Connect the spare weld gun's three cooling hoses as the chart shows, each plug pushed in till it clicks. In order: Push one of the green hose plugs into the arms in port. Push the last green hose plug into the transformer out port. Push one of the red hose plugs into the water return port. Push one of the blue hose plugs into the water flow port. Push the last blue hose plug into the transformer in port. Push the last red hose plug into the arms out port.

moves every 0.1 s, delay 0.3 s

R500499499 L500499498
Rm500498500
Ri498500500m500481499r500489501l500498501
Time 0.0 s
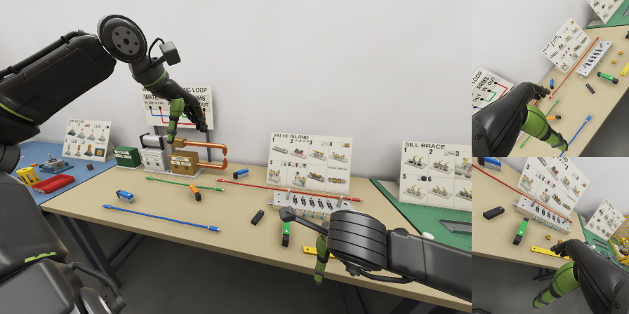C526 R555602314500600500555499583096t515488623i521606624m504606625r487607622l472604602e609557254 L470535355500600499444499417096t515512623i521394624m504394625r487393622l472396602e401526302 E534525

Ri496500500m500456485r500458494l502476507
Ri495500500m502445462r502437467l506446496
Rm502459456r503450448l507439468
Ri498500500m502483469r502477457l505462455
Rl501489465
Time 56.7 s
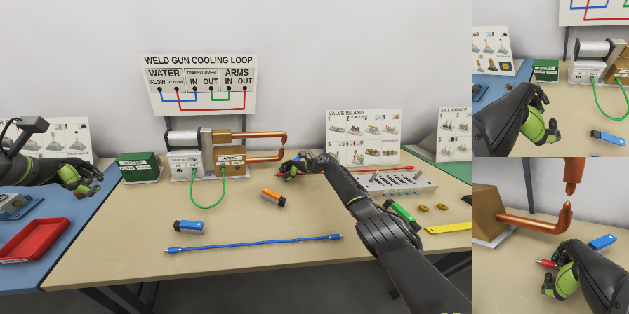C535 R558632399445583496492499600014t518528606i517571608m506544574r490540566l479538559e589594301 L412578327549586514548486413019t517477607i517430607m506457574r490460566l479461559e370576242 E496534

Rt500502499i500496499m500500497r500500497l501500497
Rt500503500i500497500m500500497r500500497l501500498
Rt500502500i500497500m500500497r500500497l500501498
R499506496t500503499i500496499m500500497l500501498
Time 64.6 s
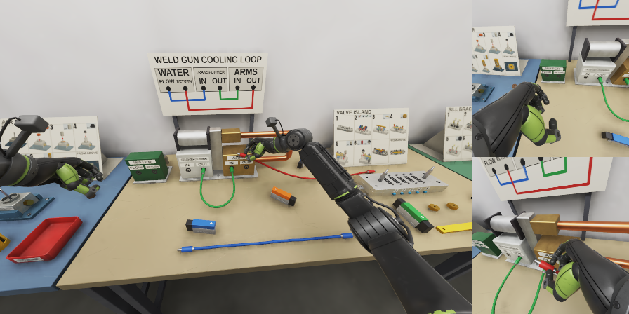C535 R510591382428569492489500599003t518535607i518561608m506545563r490543556l478542551e587592304 L412578326549586514548486413019t517477607i517430607m506457574r490460566l479461559e371576242 E496534

B498552499
Rt501521485 B498556499
B498558500
B497561500
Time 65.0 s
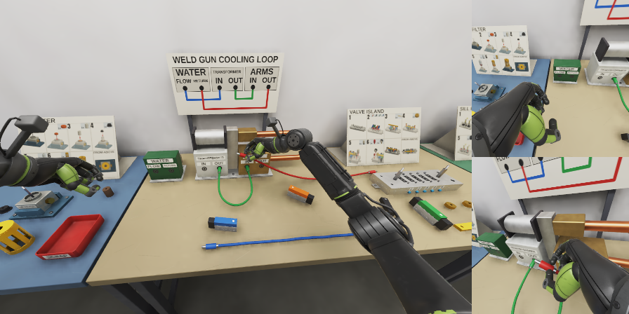C535 R510591382428569492489500599003t518535607i518561608m506545563r490543556l478542551e588592304 L412578326549586514548486413019t517477607i517430607m506457574r490460566l479461559e372576242 E496534

B497563500
B497565500
B498565500
B498566499
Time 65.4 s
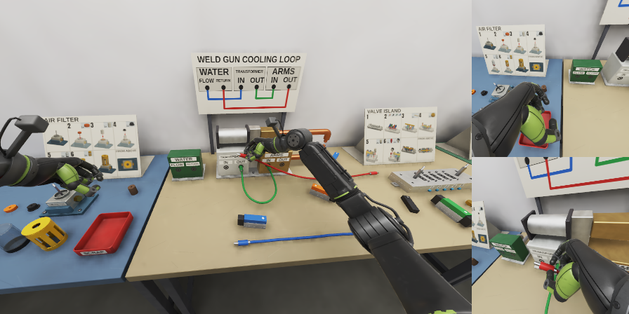C535 R510591382428569492489500599003t516535607i518561608m506545563r490543556l478542551e589592304 L412578326549586514548486413019t517477607i517430608m506457574r490460566l479461559e373576242 E496534

B497565499
B497565500
B497563500
B497561500
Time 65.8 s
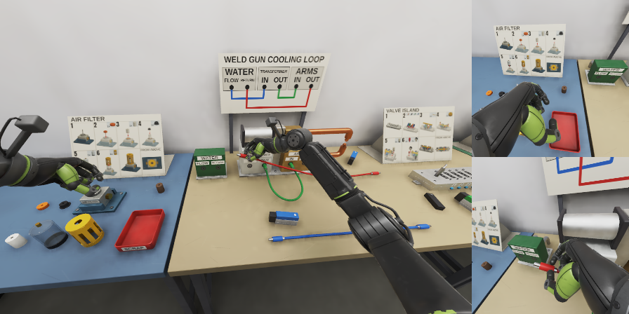C535 R510591382429569492489500599003t515535607i518561608m506545563r490543556l478542551e589592304 L412578326549586514548486413019t517477607i517430607m506457574r490460566l479461559e373576242 E496534

B497559500
B498557500
B498553499
B498549499
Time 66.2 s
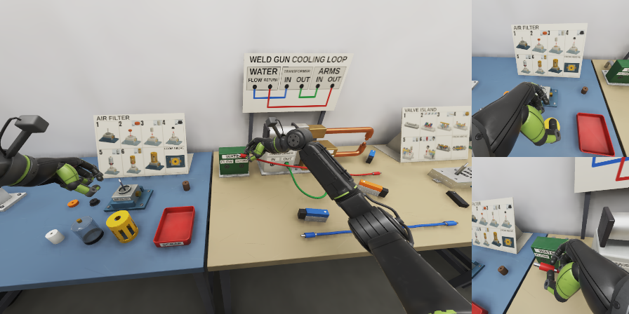C535 R510591382429570492489500599003t515535607i518561608m506545563r490543556l478542551e589592304 L412578326549586514548486413019t517477607i517430608m506457574r490460566l479461559e373576242 E496534

B498545500
B498541500
B499536500
B499531500
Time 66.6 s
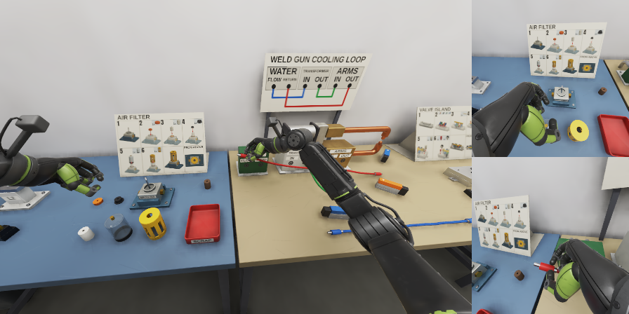C535 R511591382429570492489500599003t515535607i518561608m506545563r490543556l478542551e589592304 L412578326549586514548486413019t517477607i517430607m506457574r490460566l479461559e373576242 E496534

B499525500
R502499499 B499520500
B499514500
B500508500
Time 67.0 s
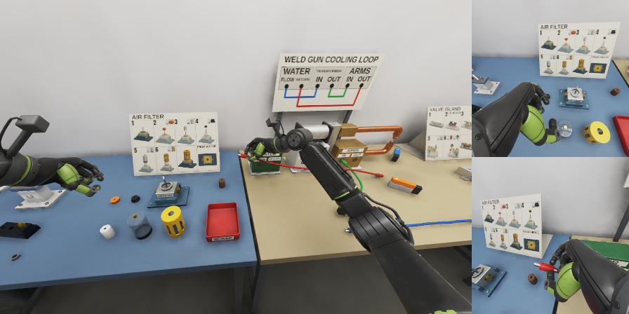C535 R511591382429570492489500599003t515535607i518561608m506545563r490543556l478542551e588592303 L412578326549586514548486413019t517477607i517430607m506457574r490460566l479461559e372576242 E496534

hold
hold
hold
hold
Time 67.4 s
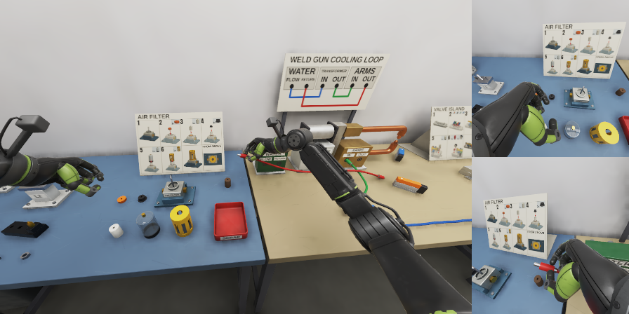C535 R511591382429570492489500599003t515535607i518561608m506545563r490543556l478542551e587592303 L412578327549586514548486413019t517477607i517430607m506457574r490460566l479461559e371576242 E496534

hold
R503504499499504497500
R506510500498509495500
R508516500498512493500t505521485i504481488
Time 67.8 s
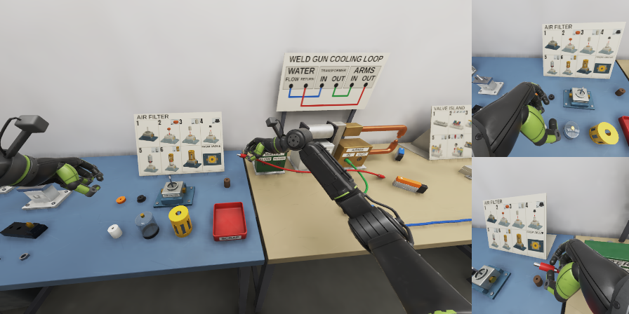C535 R510591382428569492489500599003t515535607i518561608m506545563r490543556l478542551e585592303 L412578326549586514548486413019t517477607i517430607m506457574r490460566l479461559e370576242 E496534

R509518500498514492500
R510519500497516491500
R511518500497516492500
R511517500497517493500
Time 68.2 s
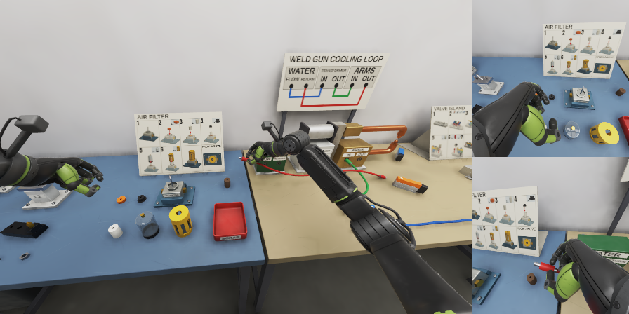C535 R513597383434575499502503600003t516535607i518561608m506545563r490543556l478542551e587592303 L412578326549586514548486413019t517477607i517430607m506457574r490460566l479461559e370576242 E496534

R512515499496517493500
R513513499496517495500
R515512500497517497500
R516511500497518498500
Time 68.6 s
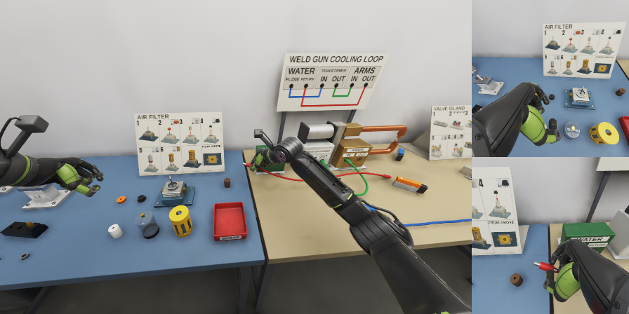C535 R517605383444582510528507596003t516535607i519561608m506545563r490543556l478542551e587594302 L412578326549586514548486413019t517477607i517430607m506457574r490460566l479461559e370576242 E496534

R517508499497518499500
R517506498497518499500
R518505498498518500500
R519504499498518500500e499499501
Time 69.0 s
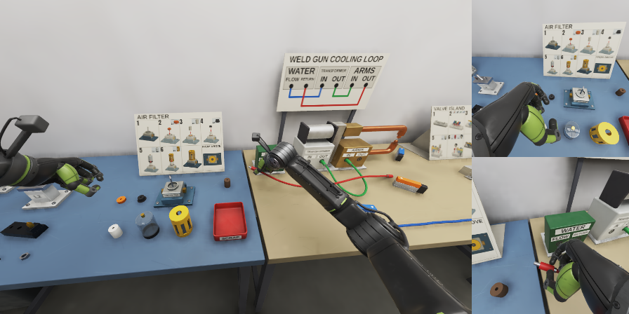C535 R524611384451585520552510585003t516535607i519561608m506545563r490543556l478542551e585596301 L412578326549586514548486413019t517477607i517430607m506457574r490460566l479461559e370576242 E496534

R519503499497518501500
R520501499497518501500
R519502498498518501500
R519502499498518500500
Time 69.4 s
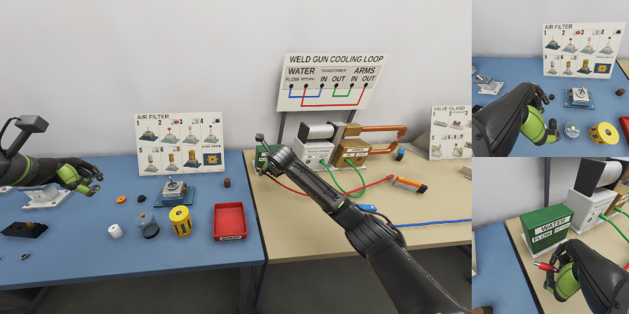C535 R532613384458586529573513567003t516535607i519561608m506545563r490543556l478542551e585597301 L412578326549586514548486413019t517477607i517430607m506457574r490460566l479461559e370576242 E496534

R519502499498518501500
R519501499498518501500
R519502499498518501500
R518502500498518502500
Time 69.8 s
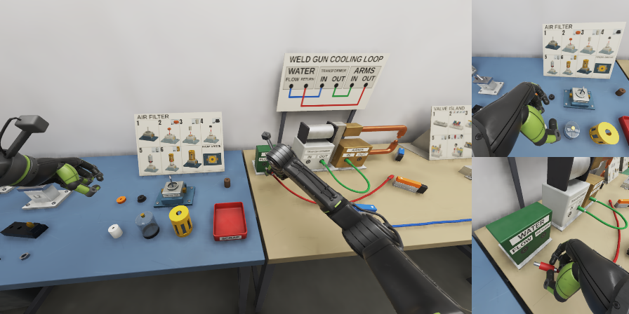C535 R540615384465587536588517545002t516535606i519561608m506545563r490543556l478542551e583597302 L412578326549586514548486413019t517477607i517430608m506457574r490460566l479461559e370576242 E496534

R517502501498518502500
R516502502498518502500
R514503503498517502500e491494506
R511502503499514502500
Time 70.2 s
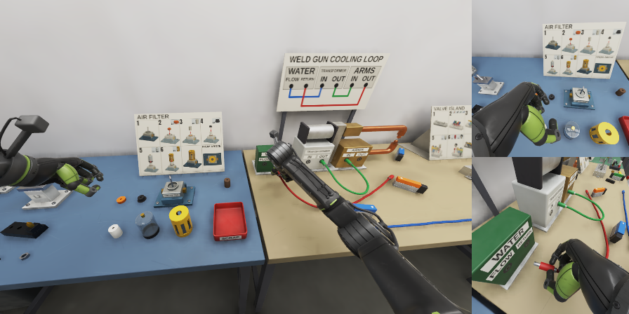C535 R548616385473587541596521519002t516535606i519561608m506545563r490543556l478542551e581597303 L412578326549586514548486413019t517477607i517430607m506457574r490460566l479461559e370576242 E496534

R507501503499511502500
R503500504499506501500
R502499506
R501499504
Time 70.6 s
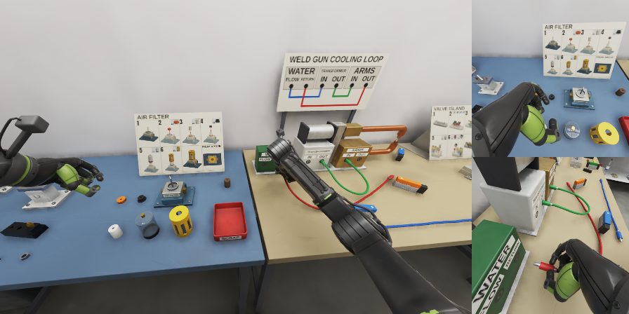C535 R553618386480587545597524496002t516536606i519561608m506545563r490543556l478542551e577596304 L412578326549586514548486413019t517477607i517430608m506457574r490460566l479461559e370576241 E496534

hold
R500499500
hold
R501499499
